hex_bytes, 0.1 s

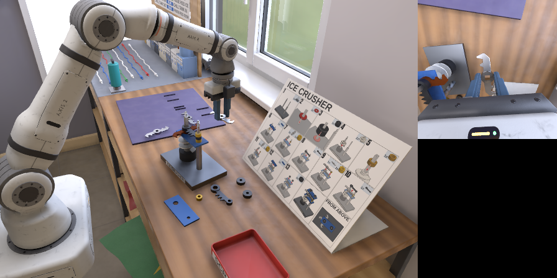R 42 507 934, 0 100 0, 82 0 57, 27. Camera 643, 0 54 84, 100 0 0

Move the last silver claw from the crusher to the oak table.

7FE831921800800800FFF
